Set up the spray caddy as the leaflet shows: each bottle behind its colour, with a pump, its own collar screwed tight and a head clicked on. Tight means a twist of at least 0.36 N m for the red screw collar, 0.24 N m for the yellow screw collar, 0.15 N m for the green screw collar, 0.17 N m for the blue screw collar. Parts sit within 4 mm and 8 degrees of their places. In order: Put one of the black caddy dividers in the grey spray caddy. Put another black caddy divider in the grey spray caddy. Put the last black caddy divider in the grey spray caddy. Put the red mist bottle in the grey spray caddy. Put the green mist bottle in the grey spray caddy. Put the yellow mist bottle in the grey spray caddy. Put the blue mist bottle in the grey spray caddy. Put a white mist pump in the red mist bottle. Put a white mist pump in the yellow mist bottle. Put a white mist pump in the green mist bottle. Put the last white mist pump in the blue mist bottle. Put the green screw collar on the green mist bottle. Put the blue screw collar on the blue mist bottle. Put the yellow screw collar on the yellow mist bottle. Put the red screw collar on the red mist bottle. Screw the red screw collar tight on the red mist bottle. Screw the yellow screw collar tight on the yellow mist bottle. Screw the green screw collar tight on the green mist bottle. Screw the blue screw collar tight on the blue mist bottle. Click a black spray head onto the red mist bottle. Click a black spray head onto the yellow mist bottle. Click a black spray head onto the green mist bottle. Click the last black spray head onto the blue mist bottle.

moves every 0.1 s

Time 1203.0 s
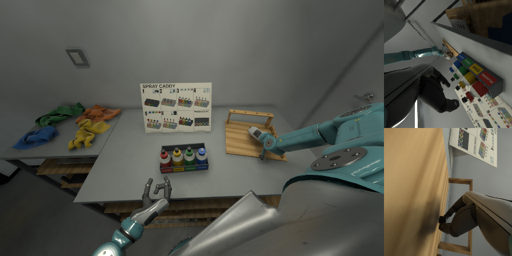C545 R598647387550563559434483573005t515531624i516558626m507545562e608557309 L469619302485509599401500485023t515480624i515426625m506456574e398597206 E468545

R500504500
hold
hold
R499500500
Rt501504499i501496499
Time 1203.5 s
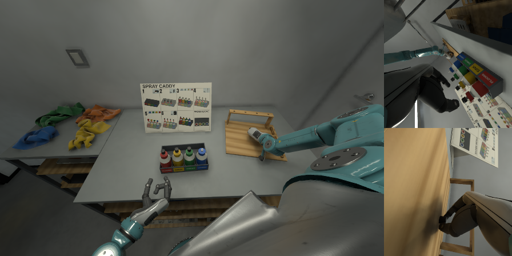C545 R598648387550563559434483573005t515531624i516558626m507545562e608558309 L469619302485509599401500485023t515480624i515426625m506456574e398597206 E468545

Rt501500500i500500501
Rt500499500i500501500
Rt500498500i500501499
Rt500498500i500501499
Rt500497500i499503500
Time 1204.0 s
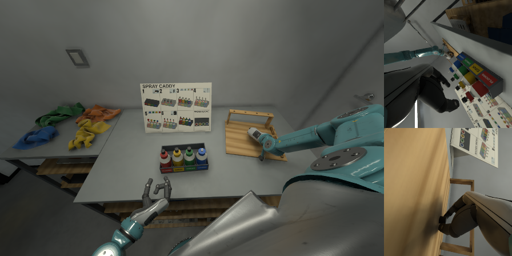C545 R598648387550563559434483573009t515529624i516560626m507545562e608558309 L469619302485509599401500485023t515480624i515426625m506456574e398597206 E468545

Rt500492500i499510500m500499504
Rt500494500
Rt500497500i500506499m500499508
Rm500500505
Rm500500503
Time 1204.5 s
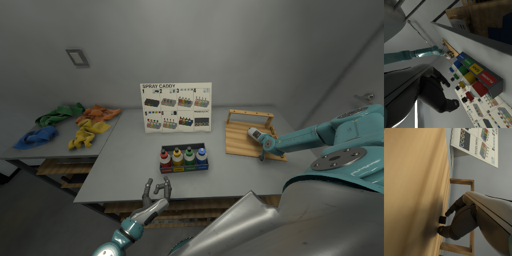C545 R598648387550563559434483573018t515523624i515569625m507544569e608558309 L469619302485509599401500485023t515480624i515426625m506456574e398597206 E468545

Rm500500502
R500493500m500500502
R500481499
R499477500497501502500t500501500m500500502
R498484500493503506500m500500502
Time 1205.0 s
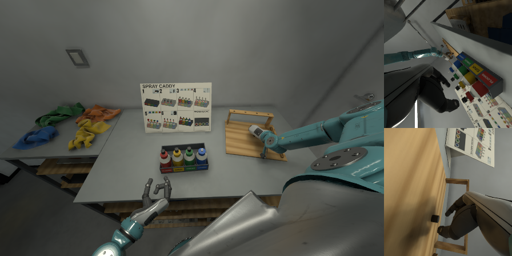C545 R598642387550565558435484574018t515524624i515569625m507544572e610552308 L469619302485509599401500485023t515480624i515426625m506456574e398597206 E468545

R498492501489505509500
R499495501487506511500m500500502
R499495501486506511500
R499495501486506512500
R499495501486506511500
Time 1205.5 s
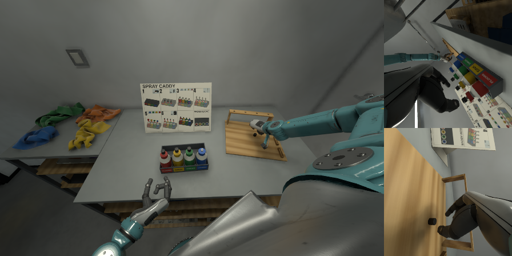C545 R597640386542583538445490583017t515524624i515569625m507544574e612546307 L469619302485509599401500485023t515480624i515426625m506456574e398597206 E468545

R499496500487506510500
R498497500488505510500
R499498501490504509500
R499498500493503506500
hold
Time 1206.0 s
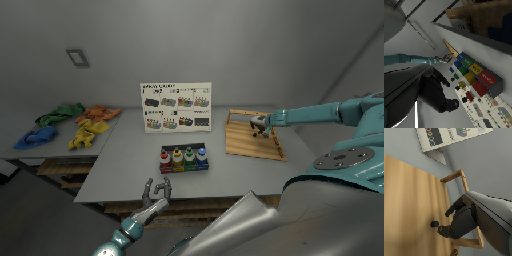C545 R595638386528595515454499589017t515524624i515569625m507544574e612544307 L469619302485509599401500485023t515480624i515426625m506456574e398597206 E468545

R500500500
hold
hold
R502508501
R503516502500501500500
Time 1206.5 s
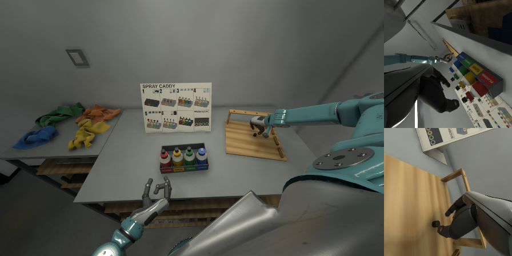C545 R596641386527595514454500589017t515524624i515569625m507544574e612545308 L469619302485509599401500485023t515480624i515426625m506456574e398597207 E468545

R504519502
R505518503
R504515502
R503511501
R501505501
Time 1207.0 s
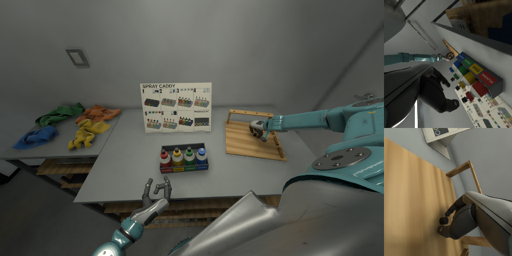C545 R598649387527595514455500589017t515524624i515569625m507544574e609552310 L469619302485509599401500485023t515480624i515426625m506456574e398597206 E468545

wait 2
Rt500502500i500498500
Rt500505500i500496500
hold
Rt500504500i500496500
Rt500504500i500496500
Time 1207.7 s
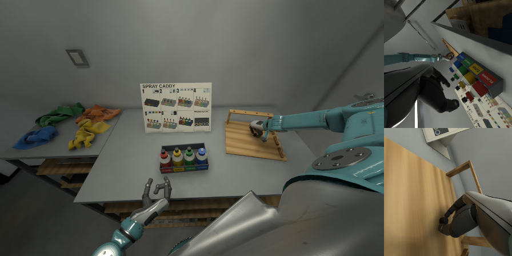C545 R598648387527595514455500589010t515529624i515565625m507544574e609552310 L469619302485509599401500485023t515480624i515426625m506456574e398597206 E468545

Rt500504500i500496500
Rt500504500i500496500
Rt500504500i500496500
Rt500503499i500497499
Rt501509497i502491497m500500498
Rt502516494i503485494m500500497
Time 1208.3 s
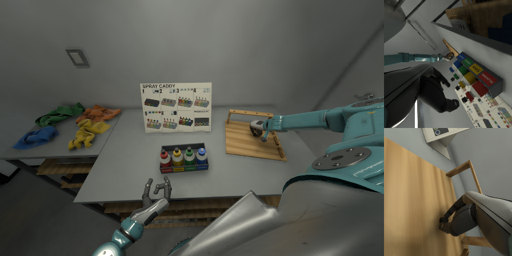C545 R598648387527595514455500589005t515533624i515561625m507544574e609552310 L469619302485509599401500485023t515480624i515426625m506456574e398597206 E468545

Rt502517494i503484494
Rt501517494i502484494m500500497
Rm500500497
Rm500500497
Rm500500497
hold
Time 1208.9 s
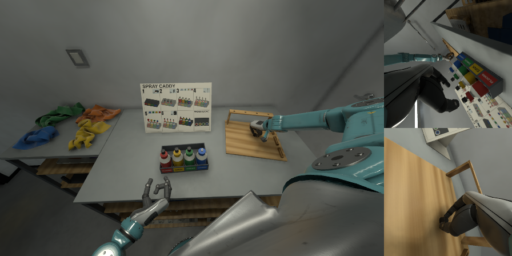C545 R598648387527595514455500589003t515534624i516561625m507544568e609552310 L469619302485509599401500485023t515480624i515426625m506456574e398597206 E468545

R500499500m500500497
R497490498500498500500
R492481495500496500500m500500497
R479479487500491500500
R467483480500486500500m500501497
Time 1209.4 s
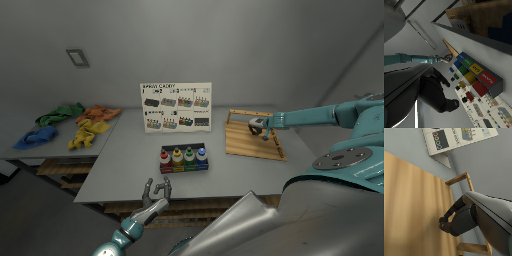C545 R591641383526595517446500584004t515534624i516561625m507544564e611546308 L469619302485509599401500485023t515480624i515426625m506456574e398597206 E468545

R462485476500483500500
R460485475500482500500
R459485475499482501500
R460486474499482501500
R460486475500481500500
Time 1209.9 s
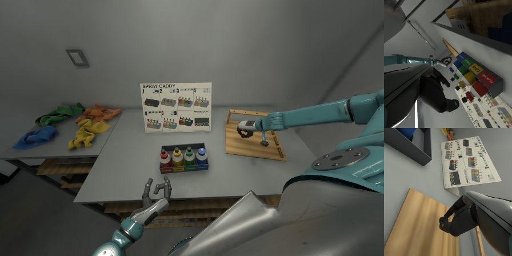C545 R569633370519595525421500562004t515534624i516561625m507545563e614538305 L469619302485509599401500485023t515480624i515426625m506456574e398597206 E468545

R460485475500482500500e501493498
R460485475499482500500e501496498
R460485475499482500500e499496501
R460486475500482501500
R460486476500482501500
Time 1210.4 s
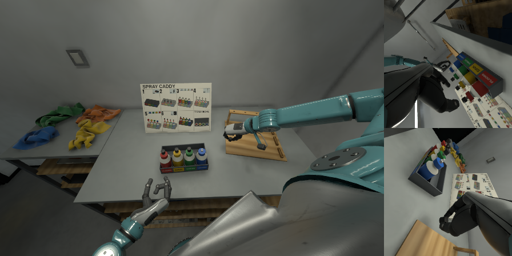C545 R547625357510595530405500532004t515534624i516561625m507545563e613535305 L469619302485509598401500485023t515480624i515426625m506456574e398597206 E468545

R460485476499482500500
R460485475499482500500
R460485475500482500500
R460485476500482500500
R460485476500482501500
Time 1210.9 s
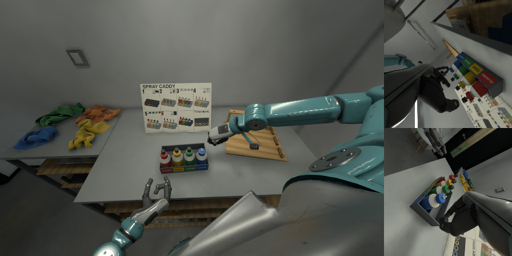C545 R525617344500595531400500499004t515534624i516561625m507545563e611542308 L469619302485509598401500485023t515480624i515426625m506456574e398597206 E468545

R461486477500482501500
R468488482500486500500
R477491487499490500500
R488495493499494500500
hold
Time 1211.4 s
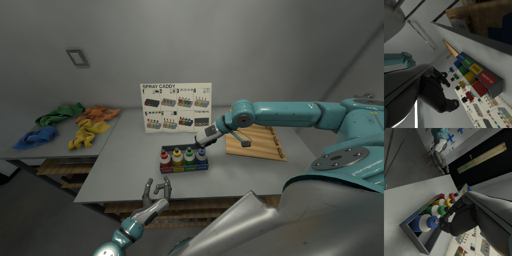C545 R512612337494595530402500479004t515534624i516561625m507545563e606554313 L469619302485509598401500485023t515480624i515426625m506456574e398597206 E468545

hold
hold
hold
R500503501500500503500
R500506501501500504500
R500508501501501503500
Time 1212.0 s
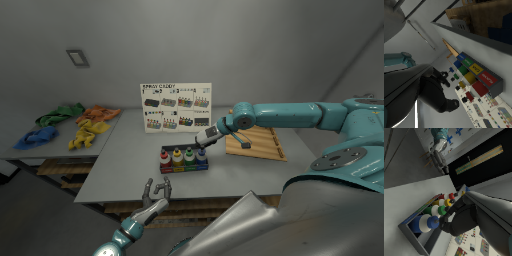C545 R512614337490595530402497479004t515534624i516561625m507545563e607553312 L469619302485509599401500485023t515480624i515426625m506456574e398597206 E468545

R500509501t503516494
R500508501
R500509500
R501510499
R501511500
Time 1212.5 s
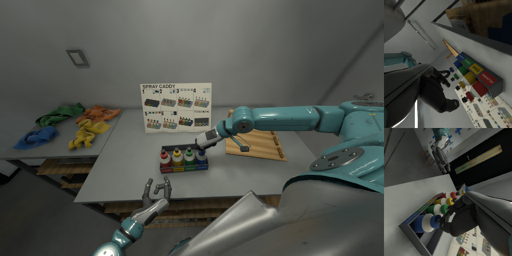C545 R511617338489594531402496480004t515534623i516561625m507545563e607555312 L469619302485509599401500485023t515480624i515426625m506456574e398597206 E468545

hold
hold
R501504500
R501502500
R501499500
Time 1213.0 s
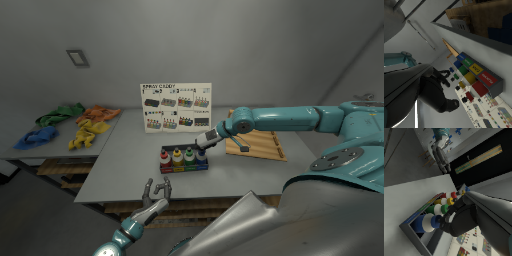C545 R512617338490595531402496480004t515534623i516561625m507545563e607555312 L469619302485509599401500485023t515480624i515426625m506456574e398597206 E468545

R500497500
R500498500
hold
hold
hold
Rt501511497i502490497
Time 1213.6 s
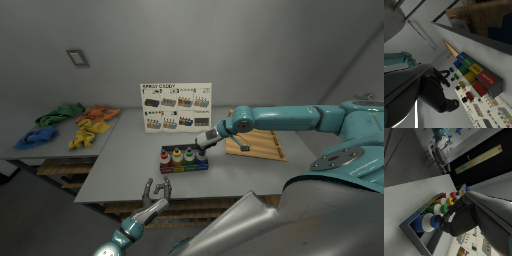C545 R512616337490595531402496480004t516534623i516561625m507545563e607555312 L469619302485509599401500485023t515480624i515426625m506456574e398597206 E468545

Rt500503499i500498499
Rt500499500i500501500
Rt500499500i500501500
Rt500498500i500501500
Rt500498500i500502500
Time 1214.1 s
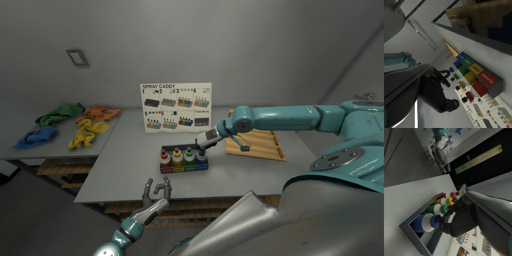C545 R512616337490595531402496480007t516532624i515563625m507545563e607555312 L469619302485509599401500485023t515480624i515426625m506456574e398597206 E468545

Rt500496500i500503500
Rt500497500
Rt500497500m500500501
Rt500498500i500501500m500499505
R500496500t500498500i500502500m499499506
